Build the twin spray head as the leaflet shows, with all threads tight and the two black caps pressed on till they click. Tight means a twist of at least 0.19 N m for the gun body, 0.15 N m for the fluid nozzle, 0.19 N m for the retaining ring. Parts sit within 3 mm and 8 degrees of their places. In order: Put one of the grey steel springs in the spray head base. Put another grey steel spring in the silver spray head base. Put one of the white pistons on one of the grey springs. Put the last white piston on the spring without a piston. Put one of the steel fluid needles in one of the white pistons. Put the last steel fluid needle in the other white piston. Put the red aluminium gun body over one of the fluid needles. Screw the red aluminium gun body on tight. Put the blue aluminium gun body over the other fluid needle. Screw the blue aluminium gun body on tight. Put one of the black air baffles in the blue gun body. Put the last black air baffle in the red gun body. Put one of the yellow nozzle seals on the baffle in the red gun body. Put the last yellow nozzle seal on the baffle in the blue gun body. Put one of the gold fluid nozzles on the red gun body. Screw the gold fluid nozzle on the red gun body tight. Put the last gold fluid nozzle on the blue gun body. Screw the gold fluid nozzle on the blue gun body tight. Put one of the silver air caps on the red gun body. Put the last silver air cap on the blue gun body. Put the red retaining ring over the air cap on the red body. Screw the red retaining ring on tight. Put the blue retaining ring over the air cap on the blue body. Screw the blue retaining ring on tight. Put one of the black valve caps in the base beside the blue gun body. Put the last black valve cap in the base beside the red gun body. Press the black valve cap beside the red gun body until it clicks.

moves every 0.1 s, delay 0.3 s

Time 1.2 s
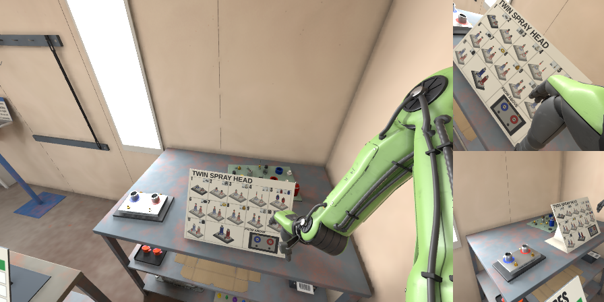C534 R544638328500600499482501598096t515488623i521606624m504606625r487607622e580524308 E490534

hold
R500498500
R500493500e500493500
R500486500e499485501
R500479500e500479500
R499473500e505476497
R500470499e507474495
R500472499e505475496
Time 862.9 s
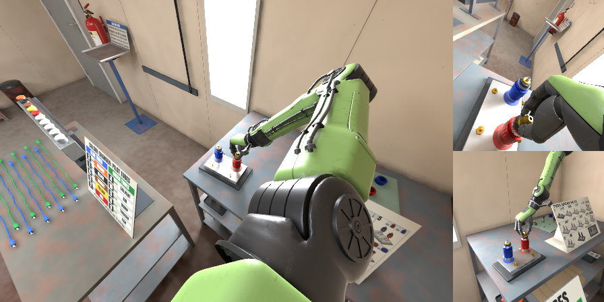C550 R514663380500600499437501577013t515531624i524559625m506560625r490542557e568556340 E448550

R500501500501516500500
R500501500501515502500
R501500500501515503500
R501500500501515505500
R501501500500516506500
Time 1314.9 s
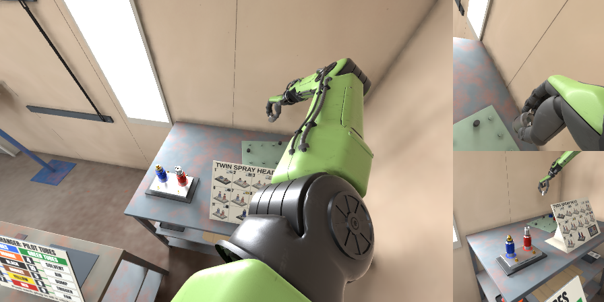C550 R558641424500600499459501591023t514526624i523564625m506564626r490543556e566554341 E448550

R497499500 B500500566
B500500573
B500500578
R499499500 B500500580
B500500581
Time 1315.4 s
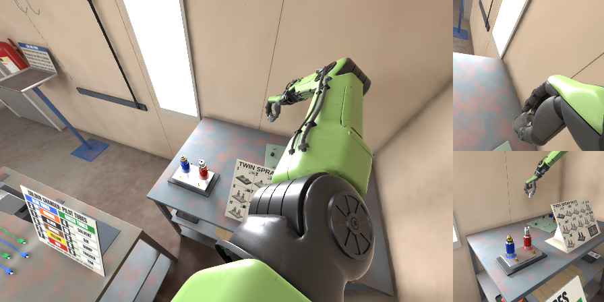C550 R557641424500600499459501591022t514526624i523564625m506564626r490543556e568554340 E448550

B500500578
B500500574
B500500567
R501499499 B500500559
B500500549
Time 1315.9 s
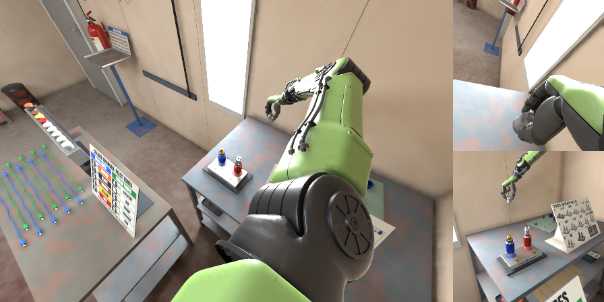C550 R557641424500600499459501591022t514526624i523564625m506564626r490543556e565554341 E448550

B500500538
R502499499 B500500525
B500500511
R503500499
hold
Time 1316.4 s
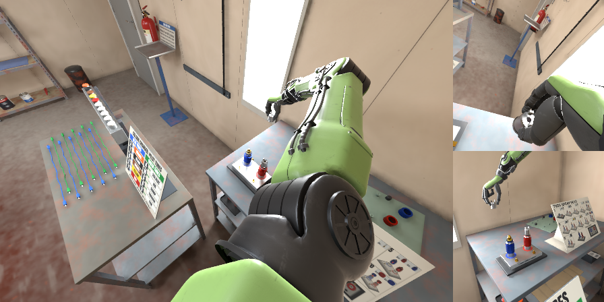C550 R557641424500600499459501591022t514526624i523564625m506564626r490543556e566554341 E448550

hold
hold
hold
R497503498
R495506496
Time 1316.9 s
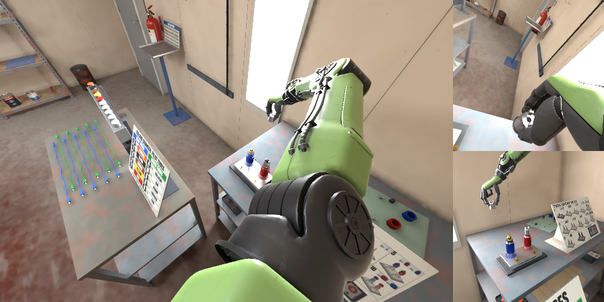C550 R558641424500600499459501591022t514526624i523564625m506564626r490543556e565554341 E448550

R491511493500501500500
R487515490
R483518487
R482519485500501500500
R481519483
